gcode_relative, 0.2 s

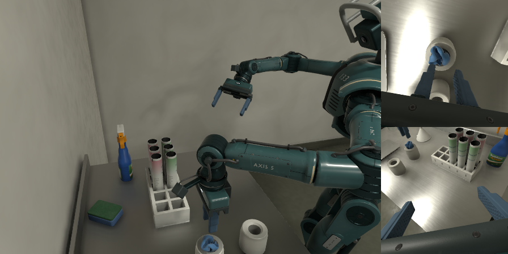R 489 155 254, 6 81 -59, 100 0 10, 110. L 334 617 146, 0 1 -100, 71 -71 -1, 32. Camera 131 1067 668, 44 -77 -46, -86 -50 0

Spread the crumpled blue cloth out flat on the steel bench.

T1 G91 G1 X-7.3 Y-1.5 Z-3.8 A-0.6 B3.9 C-0.2 S110.0
